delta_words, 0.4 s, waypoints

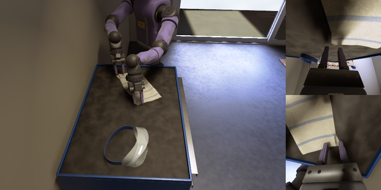R -116 650 916, 12 93 -36, -95 0 -31, 28. L -13 652 692, 14 88 -45, 96 0 29, 24. Camera 1640, 1 67 75, 100 -1 0

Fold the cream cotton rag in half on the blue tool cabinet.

R left 1 down 9 near 1 tipaway 0 L down 10 near 1 tipaway 0
